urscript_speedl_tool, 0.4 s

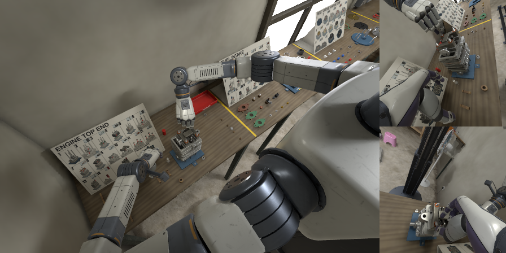R -4 713 473, 0 100 -2, 21 -2 -98, 12, tips 15 28 124, 15 65 125, 7 44 73, -10 40 65, -21 39 58. L -151 780 296, 0 100 0, -22 0 -98, 81, tips 15 2 124, 24 -95 125, 6 -95 125, -10 -40 66, -21 -39 59. Base. Camera 950, 0 84 54, 100 0 0

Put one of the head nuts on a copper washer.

speedl(in_tool([0.000, -0.004, 0.015, 0.03, 0.00, 0.04]), a=5) # right
rq_move(221) # right
set_thumb([0.001, 0.007, 0.000]) # right
set_index([0.000, 0.000, 0.000]) # right
set_middle([0.000, 0.000, 0.003]) # right
set_ring([0.000, 0.000, 0.000]) # right
set_little([0.000, 0.000, 0.000]) # right
speedl(in_tool([0.000, 0.000, 0.000, 0.00, 0.00, 0.00]), a=5) # left
rq_move(38) # left
set_thumb([0.000, 0.000, 0.000]) # left
set_index([0.000, 0.000, 0.000]) # left
set_middle([0.000, 0.000, 0.000]) # left
set_ring([0.000, 0.000, 0.000]) # left
set_little([0.000, 0.000, 0.000]) # left
set_base([0.000, 0.000, 0.000])
